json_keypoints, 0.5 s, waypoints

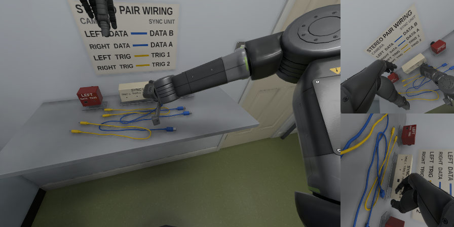R 613 -94 68, 59 -44 -67, 60 80 0, 13, tips 15 27 124, 15 66 125, 7 44 74, -10 41 66, -21 39 59. L 503 30 357, 0 0 -100, -100 0 0, 96, tips 15 12 123, 21 -106 124, 4 -106 125, -13 -107 122, -28 -104 102. Base. Camera 129 -22 395, 73 -20 -66, -24 -97 2
{"right": {"points": [541.2, -40.7, 148.9, 602.7, -107.1, 68.4, 622.3, -80.9, 68.5], "thumb": [14.9, 27.2, 124.4], "index": [15.1, 66.3, 125.2], "middle": [6.7, 43.6, 73.8], "ring": [-9.6, 40.6, 65.9], "little": [-21.3, 38.9, 59.5]}, "left": {"points": [503.6, 30.3, 477.5, 445.3, 30.3, 357.6, 561.3, 30.5, 357.4], "thumb": [15.0, 12.0, 123.1], "index": [21.1, -105.6, 124.2], "middle": [4.0, -106.2, 125.3], "ring": [-12.6, -106.9, 121.5], "little": [-28.1, -104.4, 102.2]}, "base": [0.0, 0.0, 0.000]}

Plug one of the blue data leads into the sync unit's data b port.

{"right": {"points": [563.8, -30.2, 123.7, 613.9, -105.8, 43.5, 637.7, -83.0, 43.6], "thumb": [14.9, 26.9, 124.9], "index": [15.2, 66.7, 125.8], "middle": [6.6, 43.6, 73.9], "ring": [-9.7, 40.6, 66.0], "little": [-21.0, 38.9, 58.8]}, "left": {"points": [503.9, 30.4, 477.5, 445.7, 30.5, 357.6, 561.7, 30.6, 357.4]}, "base": [0.1, -0.1, 0.000]}
